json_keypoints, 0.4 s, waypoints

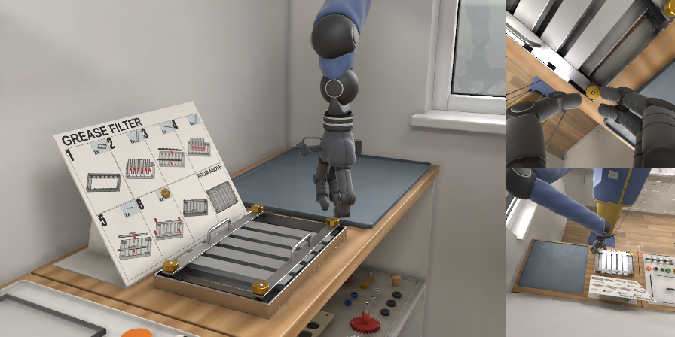R 543 -59 66, 0 0 -100, 68 -73 0, 26, tips 0 -25 159, 15 23 160, -15 23 160. Base. Camera 56 973 488, 54 -80 -28, -83 -56 -1
{"arm": {"points": [543.2, -59.2, 186.3, 527.8, -42.2, 66.3, 559.2, -75.6, 66.3], "thumb": [0.0, -25.1, 158.8], "index": [15.2, 23.2, 160.0], "middle": [-15.2, 23.3, 159.9]}, "base": [0.0, 0.0, 0.000]}

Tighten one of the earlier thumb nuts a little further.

{"arm": {"points": [544.0, -60.0, 182.3, 528.7, -43.5, 62.1, 560.5, -77.6, 62.4], "thumb": [0.0, -25.6, 158.8], "index": [15.2, 24.2, 160.8], "middle": [-15.2, 24.2, 160.8]}}
